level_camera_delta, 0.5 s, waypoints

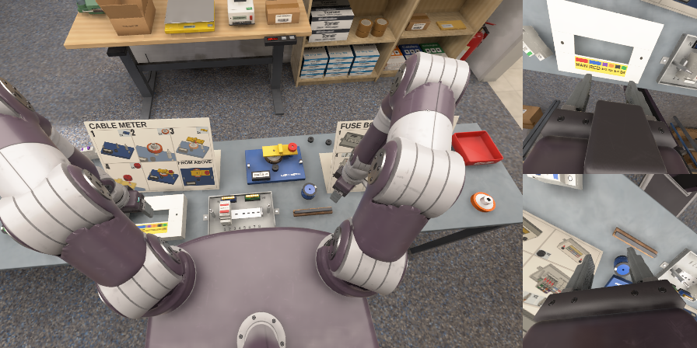R 274 775 333, 0 100 0, -71 0 -71, 60. L -388 738 243, 0 100 0, 100 0 9, 64. Base. Camera 910, 0 89 46, 100 0 0

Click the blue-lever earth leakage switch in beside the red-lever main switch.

R655521449500538500500 L501500500500500500500 B500500500
